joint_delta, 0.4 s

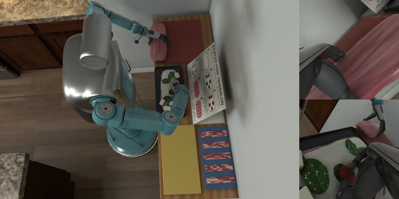R joints 70 14 -111 74 110 -32 -59, 380 25 884, 0 0 -100, -20 98 0, 16, tips 17 25 106, 17 68 108, 6 45 63. L joints -31 58 -8 96 -5 -1 57, 332 430 862, 27 -6 -96, -95 16 -28, 96, tips 16 21 118, 22 -111 121, 2 -106 122. Torso joints 452. Base. Camera 288 -636 2367, -4 39 -92, 99 -11 -9

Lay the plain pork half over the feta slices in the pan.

R499500500500499501500485t500502500i500497499m500500500 L496502503505501496501500t498495501i500503501m500513501 B500500500
